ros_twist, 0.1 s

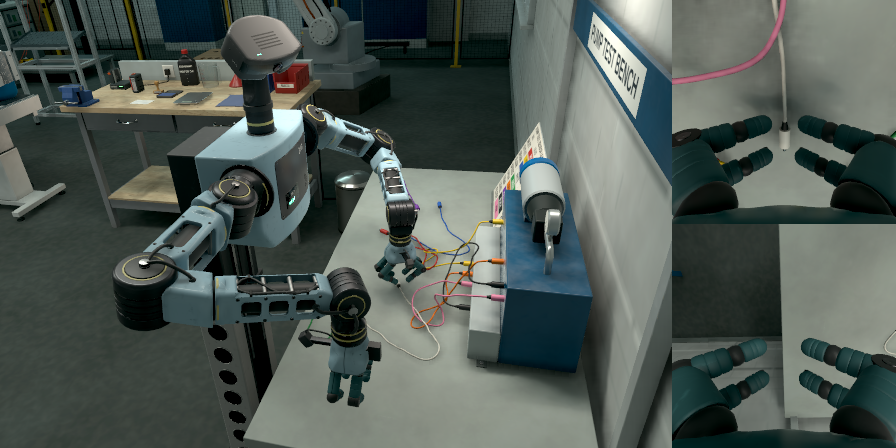R 345 -400 184, 0 0 -100, 1 100 0, 29, tips 19 -22 109, 19 23 109, -19 23 109, -19 -23 109. L 341 149 29, 0 -1 -100, -90 -45 1, 21, tips 19 19 108, 19 -18 107, -19 -19 107, -19 18 107. Base. Camera 533 -1035 917, -26 83 -50, 96 26 -6

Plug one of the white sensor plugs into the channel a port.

right_twist: {linear: {x: 0.000, y: 0.000, z: 0.000}, angular: {x: 0.00, y: 0.00, z: 0.00}}
right_gripper: {position: 0.029}
right_thumb: {thumb_x: 0.000, thumb_y: 0.000, thumb_z: 0.000}
right_index: {index_x: 0.000, index_y: 0.000, index_z: 0.000}
right_middle: {middle_x: 0.000, middle_y: 0.000, middle_z: 0.000}
right_ring: {ring_x: 0.000, ring_y: 0.000, ring_z: 0.000}
left_twist: {linear: {x: 0.002, y: 0.001, z: -0.076}, angular: {x: 0.00, y: 0.00, z: 0.00}}
left_gripper: {position: 0.010}
left_thumb: {thumb_x: 0.000, thumb_y: -0.013, thumb_z: -0.003}
left_index: {index_x: 0.000, index_y: 0.017, index_z: -0.003}
left_middle: {middle_x: 0.000, middle_y: 0.017, middle_z: -0.003}
left_ring: {ring_x: 0.000, ring_y: -0.017, ring_z: -0.003}
cmd_vel: {linear: {x: 0.000, y: 0.000}, angular: {z: 0.00}}
